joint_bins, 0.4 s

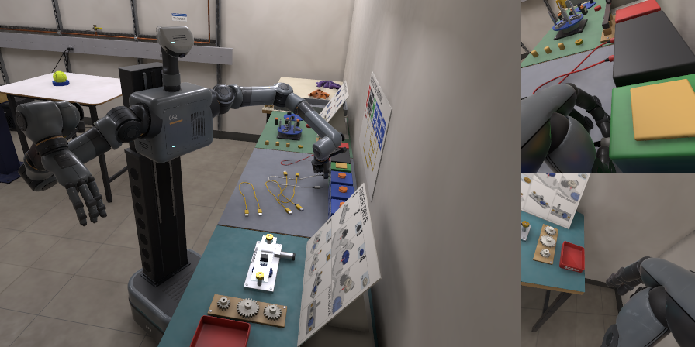R joints -19 64 60 123 83 -99 7, 370 -525 316, 0 0 -100, 100 0 0, 96, tips 17 -13 122, 29 106 123, 6 107 125, -18 107 121. L joints 53 82 -70 85 -113 96 -15, 478 497 34, 22 19 -96, 78 -62 6, 1, tips 14 -34 106, 25 -57 110, 6 -45 63, -14 -43 57. Torso joints 618. Base. Camera 1128 -826 789, -54 70 -46, 78 63 4

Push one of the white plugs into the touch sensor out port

128 128 128 128 128 128 128 255 128 128 128 128 128 128 128 128 128 128 128 128 129 140 131 146 133 136 134 25 131 132 129 129 121 127 128 130 134 128 130 133 128 128 128 128
